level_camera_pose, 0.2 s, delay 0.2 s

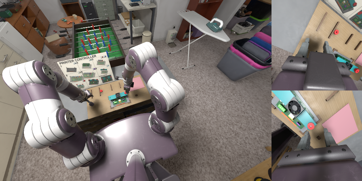R -68 685 418, -7 99 10, 15 -9 98, 48. L -395 685 335, -18 92 35, 77 -9 63, 51. Base. Camera 809, 0 86 51, 100 0 0
R483671354493599510515491598048 L401671334482592535577491563051 B500500500

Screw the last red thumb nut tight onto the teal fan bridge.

R493668360489597522517480596048 L404673340488595527555484582051
